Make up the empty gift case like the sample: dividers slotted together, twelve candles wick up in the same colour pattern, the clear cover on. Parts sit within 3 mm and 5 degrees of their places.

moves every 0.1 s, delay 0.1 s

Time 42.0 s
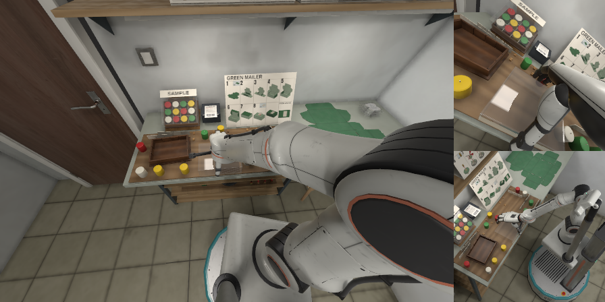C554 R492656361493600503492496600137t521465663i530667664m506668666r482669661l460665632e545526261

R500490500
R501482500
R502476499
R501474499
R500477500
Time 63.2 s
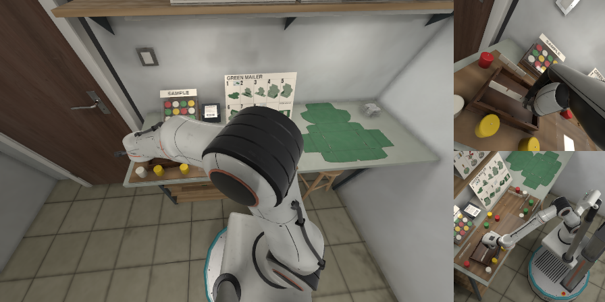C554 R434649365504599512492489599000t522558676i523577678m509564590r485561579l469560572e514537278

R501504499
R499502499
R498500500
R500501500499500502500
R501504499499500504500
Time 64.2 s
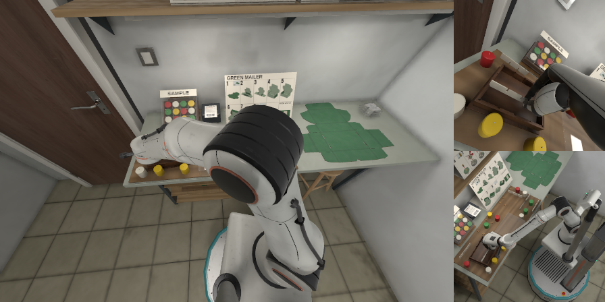C554 R434653365498599511493489599000t521558676i523577678m509564590r485561579l469560572e514537278

hold
R501506500499500500500
R501513501
R500514500
R500510499500500500500
R501505499
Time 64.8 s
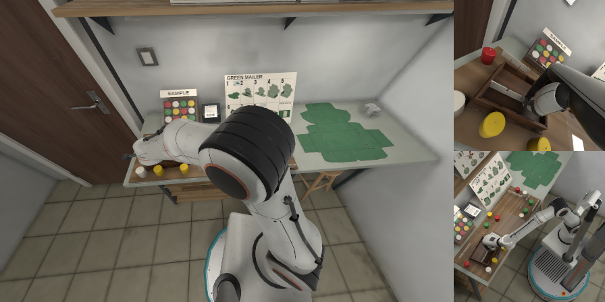C554 R434658366498600509493490599000t522558676i523577678m509564590r485561579l469560572e512538280

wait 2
Rt501505498i501495498
Rt500499500i500499500
Ri500501500
Rt500498500i500502500
Ri500502500
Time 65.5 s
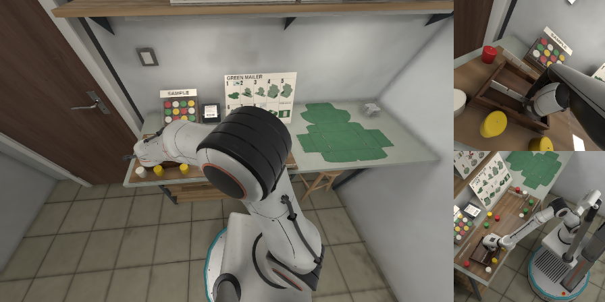C554 R434659366498600510493490599000t521557676i523578678m509564590r485561579l469560572e511539280

Rt500498500
Ri499502500
R501499500
Ri500501500
Rt500498500m500501504r500497504l500500503
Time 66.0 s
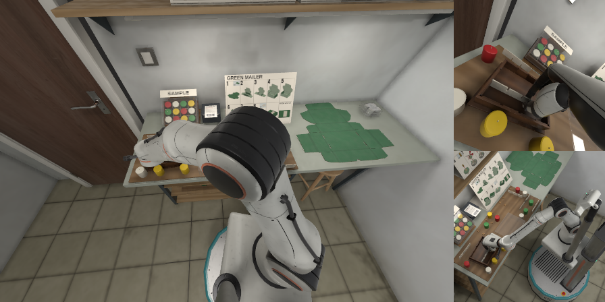C554 R434660366499600510493490599000t521555676i523580678m509564590r485561579l469560572e511539280

Rt500497500m500498510r500497509l501497507
Rm500499506r500498506l502495507
Ri499501500m499498509r500499504l501497507
R501493499m499499507r500500503l500500504
R502482499l500501504
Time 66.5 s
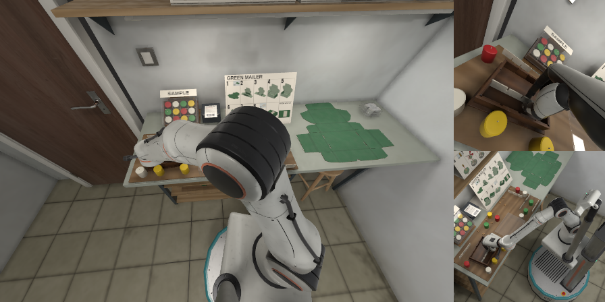C554 R434659366499600509493490599000t521552676i523581678m509562600r486557587l469555581e511539280

R501474499m500500503r500500503l501500503
R501474499m500500502r500500503
R500481499499500499500r500500503
R501491500r500500503
hold
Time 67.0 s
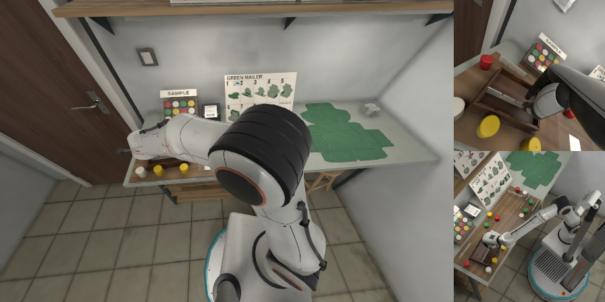C554 R434648365499600509493491599000t521552676i523581678m509562605r486557592l470556584e515536277

R501500500
hold
Rt500498501i500504501m500500501
Rt500484503i499520504m499501516
Rt500462504i501537504m498513544
Rt500443500i505552500m498553565
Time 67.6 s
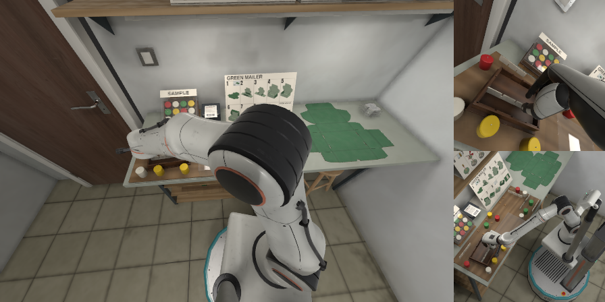C554 R434649365499600509493491599013t521544678i522593681m508561615r486557594l470556584e515536278

Rt501452497i506542497m498585554
Rt501468495i508528496m502572527
Ri507514496m503537504
Rt500494498i505507498m503511499
hold
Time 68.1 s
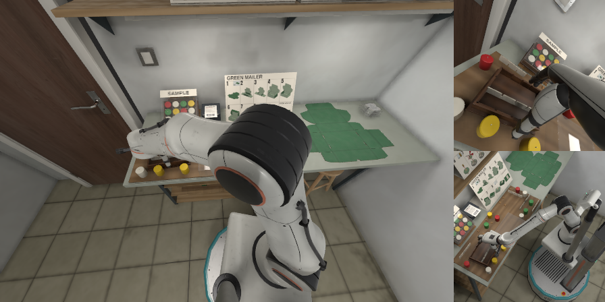C554 R434649365499600509493491599137t522486676i532646678m509646678r486557594l470556584e515536278

Rm500503500
hold
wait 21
R511487500
R523476501t500508502i500494501m500497500
R537477502499500501500t500514502i500488501m500492500
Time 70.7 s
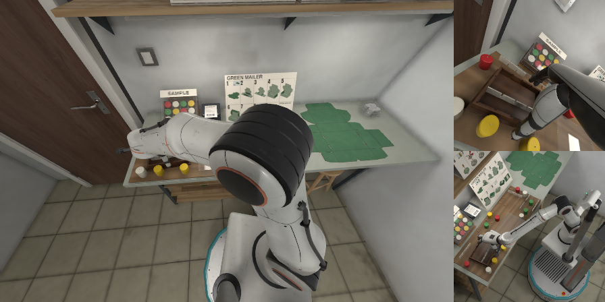C554 R436647365499600509493491599137t522484675i533649677m509649678r486557594l470556584e517535277

R547489502t500517501i500486501m500488500
R552496503t500512500i500488500m500488500
R552498503499500500500t499510500i500489500m500488500
R553498503498500499500t499511500i500489500m500488500
R554498502498501499500t500514500i500488500m500488500
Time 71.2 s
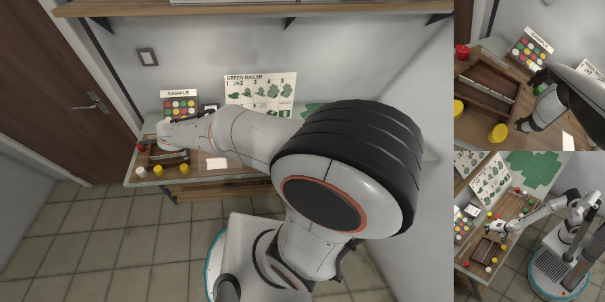C554 R459641367498600508493492599108t522503677i533630678m509634678r486557594l470556584e534529269

R554498502t500511500i501489500m500488500
R553499503t500510500i501489500m500488500
R551500503499500499500t500509500i500488500m500488500
R551501503498500499500t500509500i500488500m500488500
R553500503t500509500i500488500m500488500
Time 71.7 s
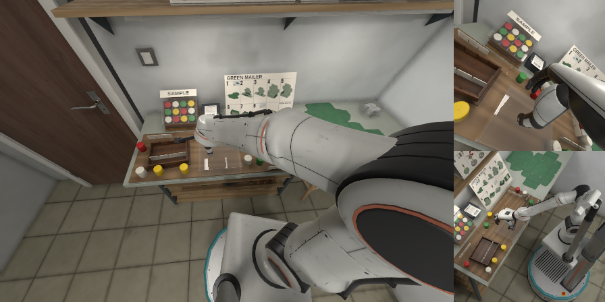C554 R487641368498600505493495600072t521521677i534612678m509615678r486557594l470556584e546526259

R554500503499501500500t500509500i500488500m500488500
R553499504t500509500i500487500m500488500
R552498505499501499500t500510500i500487500m500488500
R550498504t500511500i500494500m500488500
R549498503499500499500t500511500i500495500m500494500
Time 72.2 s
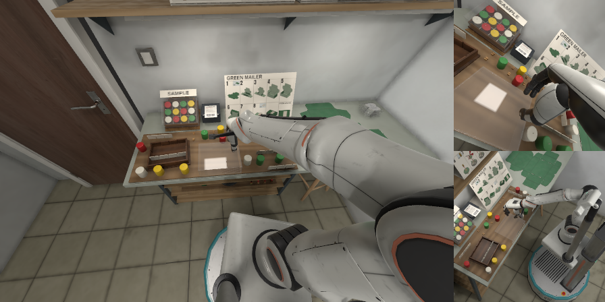C554 R515641370497600503493497600038t521534677i534592678m509596678r486557594l470556584e550526251

R548499502499500499500t500504500m500495500
R549500501t500504500
R549501501499500499500t500503499i499498499m500497499
R551501502t500503500i500500499m500499500
R552503504499500499500t500501500
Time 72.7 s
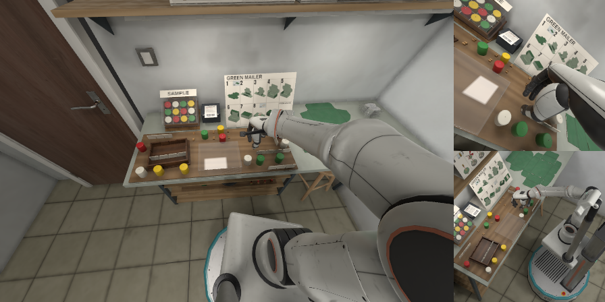C554 R541641371497600501494499600021t521545677i534587678m509587678r486557594l470556584e548526248

R550507503i500501500
R540513502499500499500i500500501
R525517501
R512515500499500498500
R504509499
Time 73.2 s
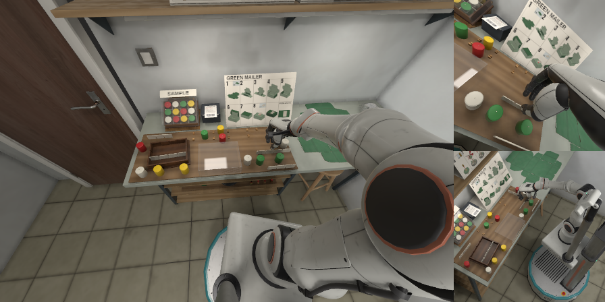C554 R563646372496600500493500600020t521546677i534587678m509587678r486557594l470556584e549526257

R501504499
hold
hold
hold
hold
hold
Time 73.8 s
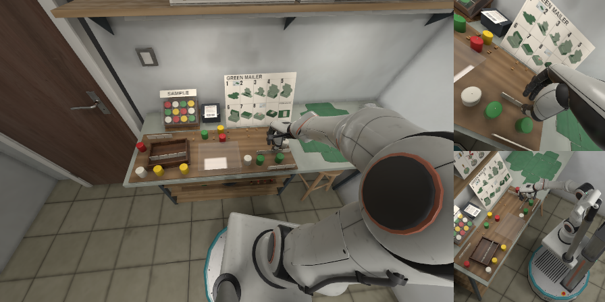C554 R565648372498600499493501600020t521546677i534587678m509587678r486557594l470556584e550526259

R499499500
hold
hold
hold
R501508500
R500517501
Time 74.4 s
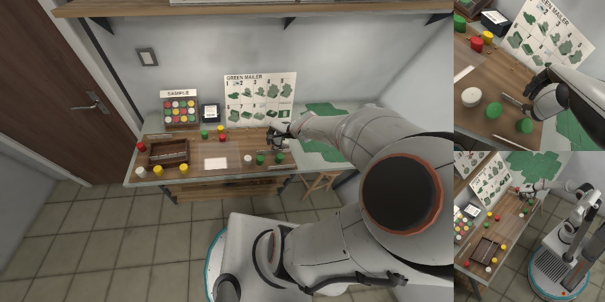C554 R564648372498600499493501600020t521546677i534587678m509587678r486557594l470556584e550526259

R500522501
R500519500
R501516499
R500511499
R500506499
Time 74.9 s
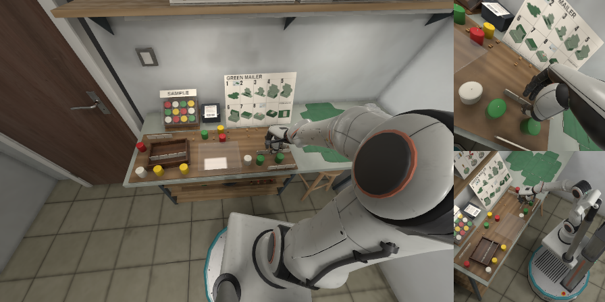C554 R564658373498600499493501600020t521546677i534587678m509587678r486557594l470556584e552527266

hold
hold
Rt500504500i500496500m500497500
Rt500506500i500494500m500494500
Ri500494500
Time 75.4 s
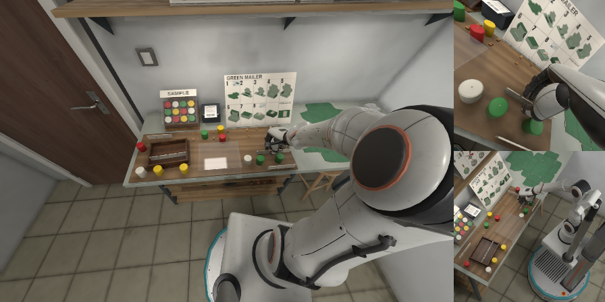C554 R564660373498600499494501600019t521546677i534586678m509586678r486557594l470556584e552527267

Rt500505500i500494500m500494500
Rt500505500i500494500m500494500
Rt500505500i500493500m500494500
Rt500505499i500495499m500495499
Rt500502499i500498499m500499499
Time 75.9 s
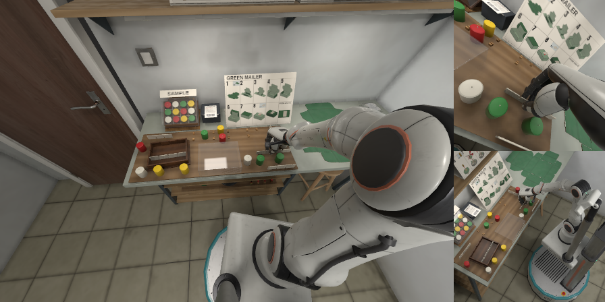C554 R564660373498600499493501600001t522554677i534577679m509577679r486557594l470556584e552527267

Rt500507497i499497498m500498498r500500499l500500499
Rt501511496i498495498m500495497r500500496l501500496
Rt501513496i498494498m499494497
R500498500r500500496l501501496
R500488500i499494498r500500496l501501496
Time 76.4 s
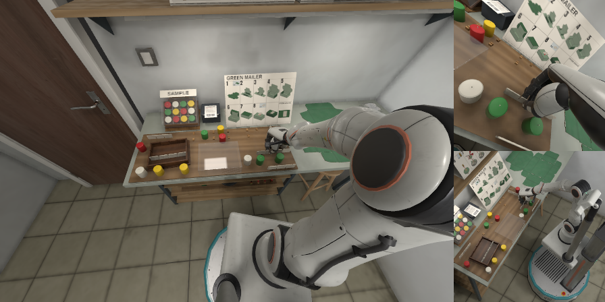C554 R564660373498600499494501600000t521556676i534575678m509576678r486557590l470556581e552527267

R500476500r500501496
R497465500r500501496l500501497
R490461499500500500500r500501496l500501497
R478463499
R465470499500499500500r500501496l500501497
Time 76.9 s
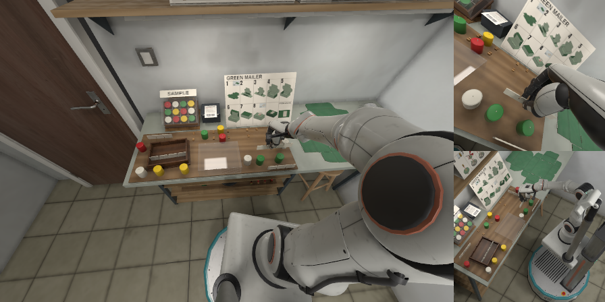C554 R562646373498600500494500600000t521556676i534575678m508576678r486558585l470558576e549526257

R454482500
R450493500500499500500
R447498499501498500500r499502498l500501498
R445499498
R447499498501499500500
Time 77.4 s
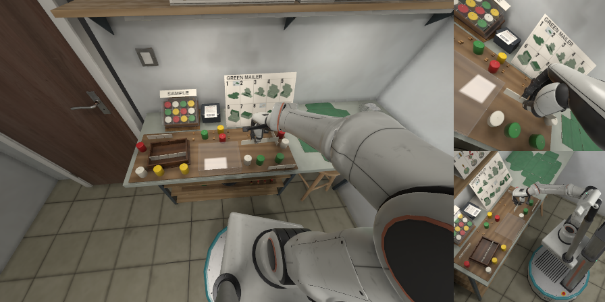C554 R539638373500600501492499600000t521556676i534575678m508576678r486559581l469559573e549526249

R447499499
R446500499501499501500
R447500499
R447500500501498501500
R448501500
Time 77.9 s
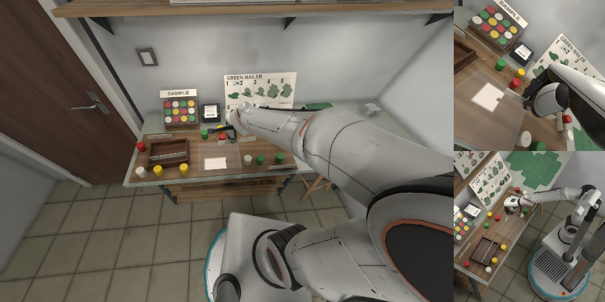C554 R510637373501600502490498600000t521556676i534575678m508576678r486560579l469560572e549526254

R449502499
R450501499501499501500
R449499500501498501500
R448499501
R449499502501499500500
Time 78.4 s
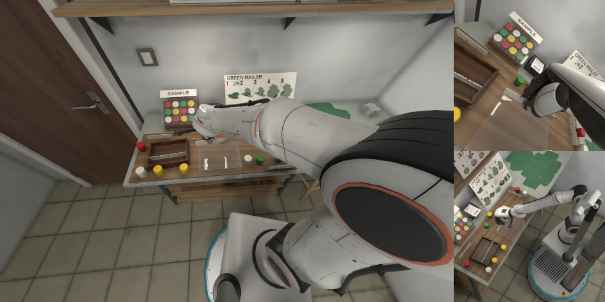C554 R481638374501600504488496599000t521556676i534575678m508576678r486560579l469560572e542527265

R450499503501499500500
R449498501501498501500i498493497r500501500
R448499499501498501500
R448499498
R448499499501499500500
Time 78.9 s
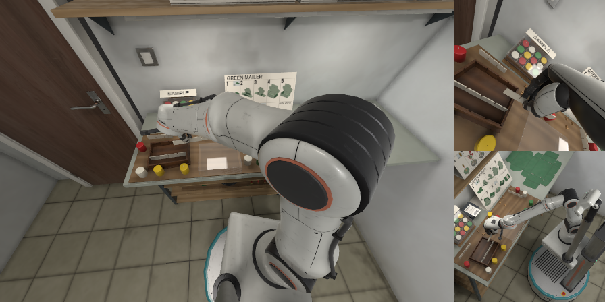C554 R453638375502600505486495599000t521556676i534575678m508576678r486560580l469560572e528531275

R449499500502498500500
R449501500
R456509500501499501500
R466517501501499501500
R481520500
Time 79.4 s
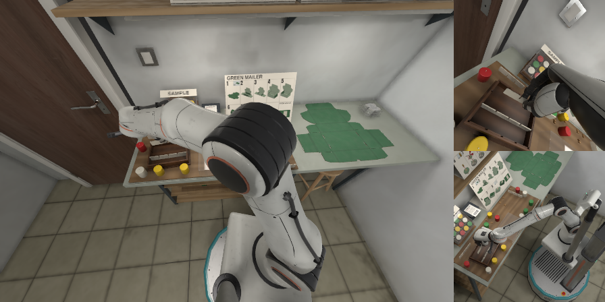C554 R426639375503600507484494599000t521556676i534575678m508576678r486561580l469560572e511539283

R494516500
R501509500
R501503500
R501501499
hold
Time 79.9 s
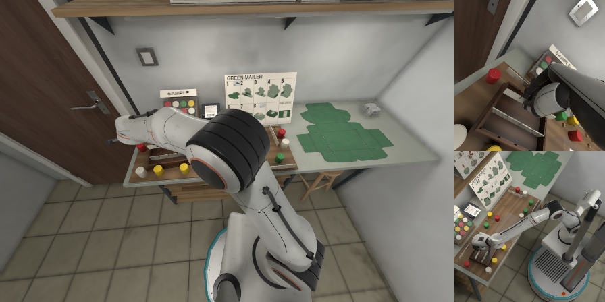C554 R420647376503600507484493598000t521556676i534575678m508576678r486561580l469560572e506543285

hold
hold
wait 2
R502498500
hold
hold
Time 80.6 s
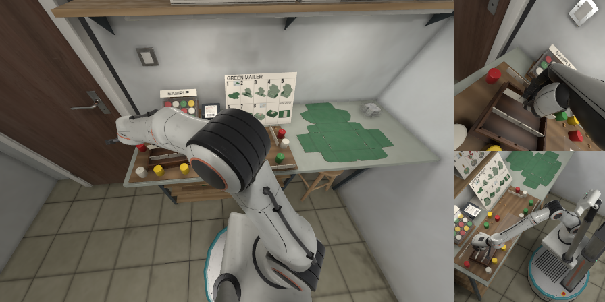C554 R421647376502600507484493598000t521556676i534575678m508576678r486561580l469560572e506543285

hold
R502500498501501500500
R502500498502502500500
R502499498502502500500
R501499499
R501499499501501500500
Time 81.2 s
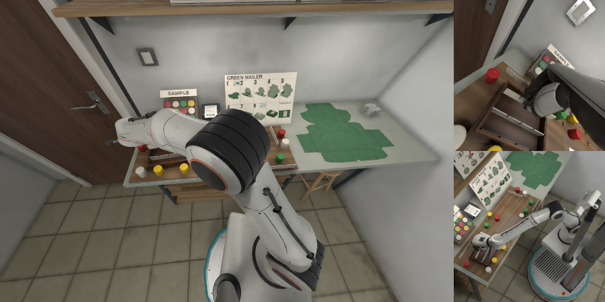C554 R421647376503600509486491599000t521556676i534575678m508576678r486561580l469560572e506543284

hold
hold
hold
R499502499
R498505499500500499500
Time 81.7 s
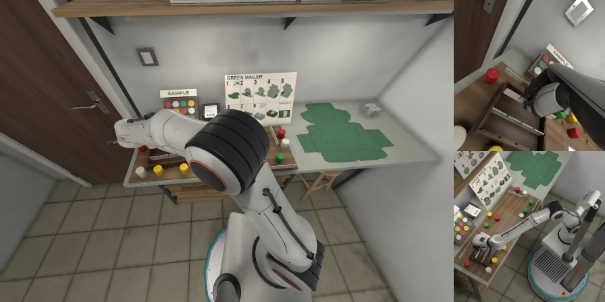C554 R421647375503599510487490599000t521556676i534575678m508576678r486561580l469560572e506543284

R499506500
R500505500
R501503500
R501503499
R500502499
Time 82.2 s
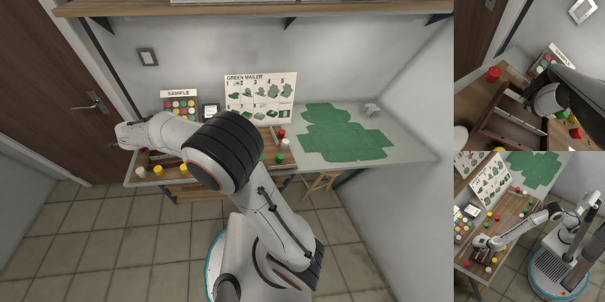C554 R420650376504599510486490599000t521556676i534575678m508576678r486561580l469560572e504544285

R499502499500500501500
R499502499500500503500
R502503499499500504500
R503503500499500504500
R503502500500500503500
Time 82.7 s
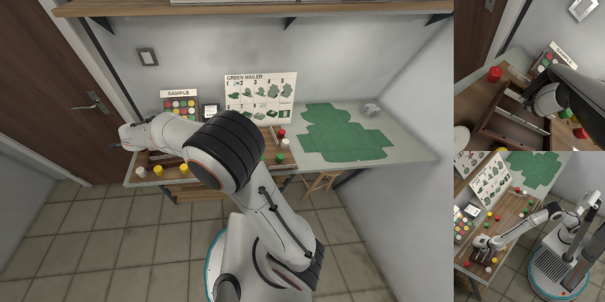C554 R420652375500600509487491599000t521556676i534575678m508576678r486561580l469560572e505544285

R502501500
R502500499500500501500
hold
hold
hold
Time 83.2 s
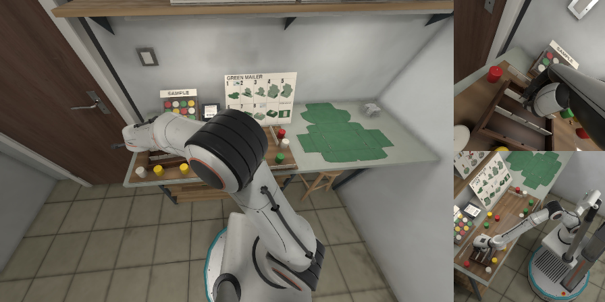C554 R421653375497600509487490599000t521556676i534575678m508576678r486561580l469560572e506544285

R501505500
R501510499
R501512499
R501508499
R501505499
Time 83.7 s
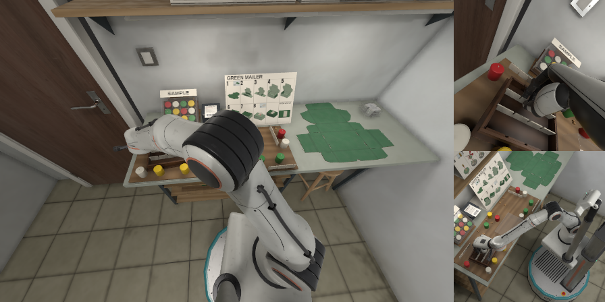C554 R421657375498600509487491599000t521556676i534575678m508576678r486561580l469560572e504545286

hold
R501500499
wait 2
Rt501506498i499497499m500497499
Rt500499500i500499500m500499500
Ri500501500m500501500
Rt500498500i500502500m500502500
Rt500498500i500502500m500502500
Rt500497500i500503500m500503500
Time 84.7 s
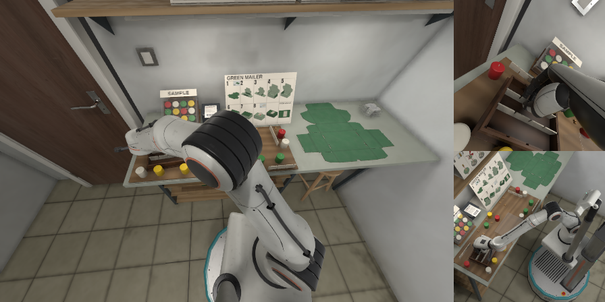C554 R421658375498600509487491599001t521555676i534577678m508578678r486561580l469560572e504545286

Rt500499500
Rt500499500i500503500r500499502l500499502
Rr500499505l501498505
Rm500501500r500498505l502496506
Rr500498510l501498507
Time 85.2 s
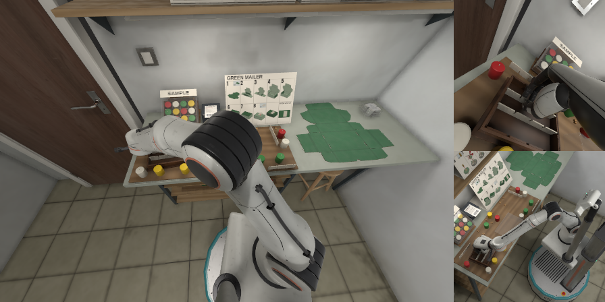C554 R421658375498600509487491599007t521553676i534580678m508581678r486560582l469558574e504545286

hold
Rr500499507l500500504
hold
Rt500499501l501500502
R501493500r500500501l501500502
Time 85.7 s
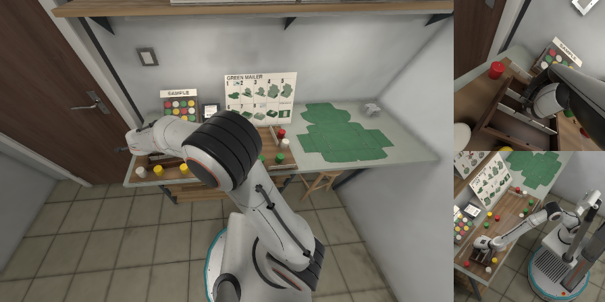C554 R421658375497600509487490599007t521553676i534581678m508581678r486557593l469556582e504545286

R501483501
R495477508499501500500t501500500l500500502
R482478518497501500500
R472485527496501500500t501496500i500505500m501504500
R467492532497502500500t500494500i500506500m501506500
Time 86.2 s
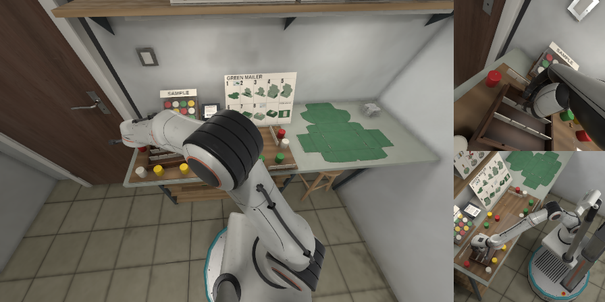C554 R417650379497600507488492599008t521552677i534581678m508581678r486557594l470556585e503546288

R468497532497502500500
R471499529498501500500
R475499526498501501500
R477498524499501501500
R482499519499501501500
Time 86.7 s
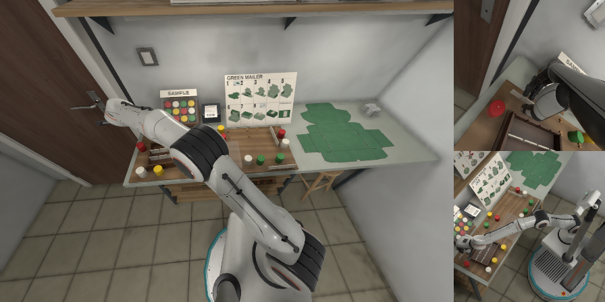C554 R401648395499600500491500600020t521546677i534587678m509587678r486557594l469556585e490566300

R487499512
R494499506
R498498501
hold
R500499499
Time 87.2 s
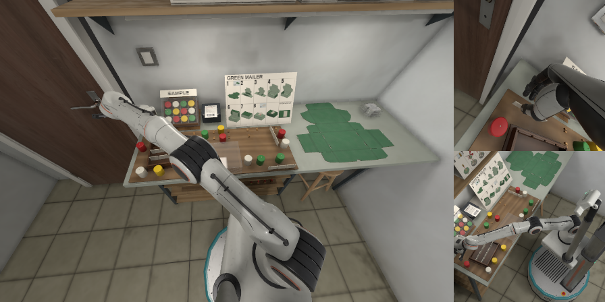C554 R395648401498600499492501600020t521546677i534587678m509587678r486557594l469556585e485580305

hold
R501499499
R502502498
R503510498500501500500
R503517497
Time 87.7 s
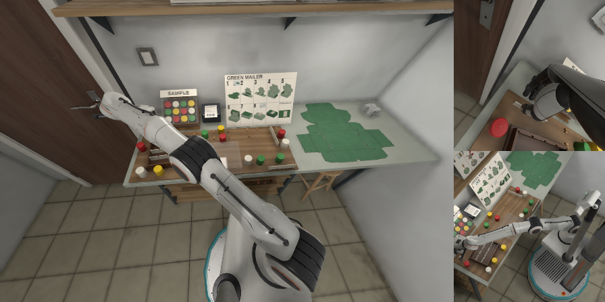C554 R395649401498600499492500600020t521546677i534587678m509587678r486557594l469556585e485580305

R501519497
R501518497
R502514498500500501500
R502509499
R502502500
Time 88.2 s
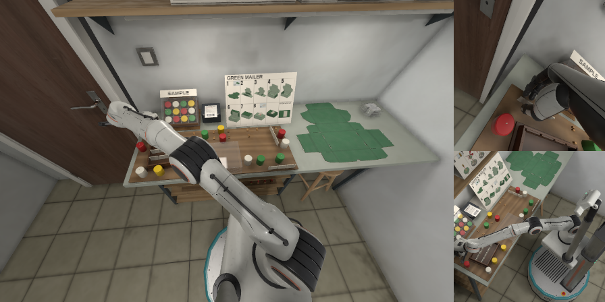C554 R395659401498600499492501600020t521546677i534587678m509587678r486557594l469556585e485580305

hold
hold
Rt500508500i500494500m500494500
hold
Ri500494500m500494500
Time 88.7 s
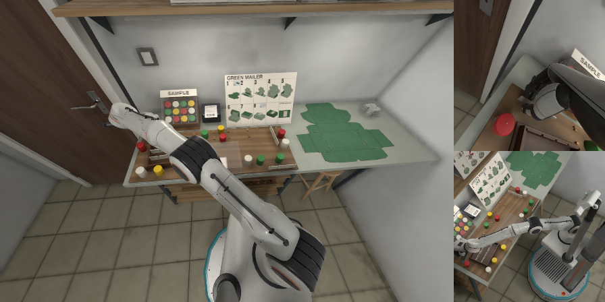C554 R396660401498600499492501600014t521549677i534584678m509585678r486557594l469556585e485580305

Rt500506500i500494500m500494500
Rt500506500i500494500m500494500
Ri500494500m500494500
Rt500503499i499498499m499498499
Rt501508497i499497498m499497498r500500498l501500498
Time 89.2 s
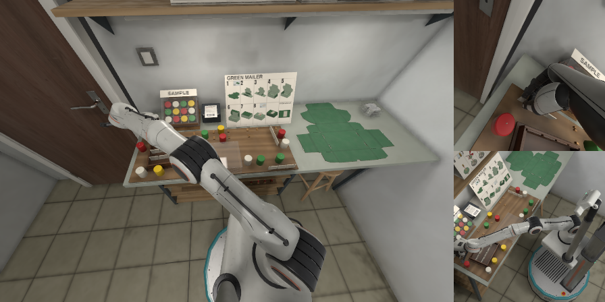C554 R395660401498600499492501600000t521556678i534577679m510577679r486557594l469556585e485580305

Rt501513495i498495498m499495497r500500496l501500496
Rt502513495i499494498m500495497r500500496
Rt501513496i499493498m500493497r500500496l501501496
R501494499r500500496l501501496
R501484499m499494497r500500496
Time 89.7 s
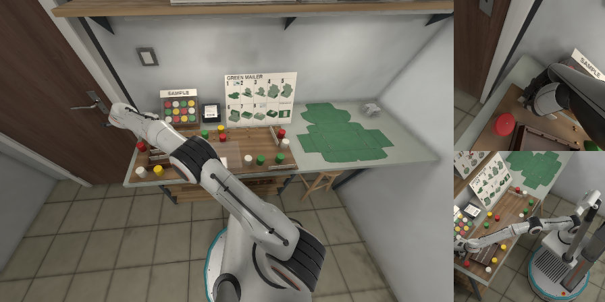C554 R396660401498600499492501600000t521558677i534576678m509577678r486557589l470557580e485580305

R502471498500499500500r500501496l500501497
R506461496500496500500r500501496l500501497
R510461493500492499500
R515474488501487499500r499501496l500501497
R518487485501483499500
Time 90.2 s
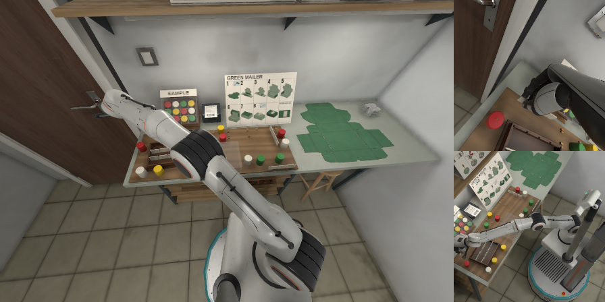C554 R398644399498600499484500599000t521558677i534576678m509577678r486558583l470558575e489571303

R519495484500482500500
R519498485500482500500r500502498l500501498
R518500485501483500500
R518499485501483500500
R518500483500482500500
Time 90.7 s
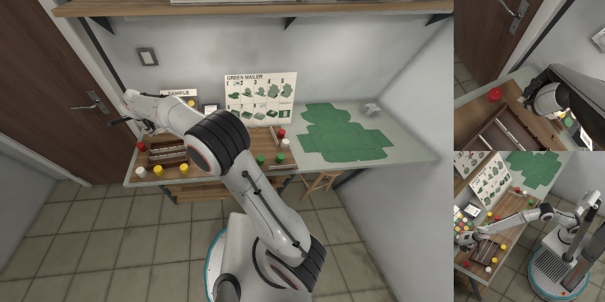C554 R408642391500600502452498588000t521558677i534576678m509577678r486560579l469560572e501553297

R518499484500482500500
R519500485500482500500
R519499485500482500500
R519499484500483500500
R519499484500483500500
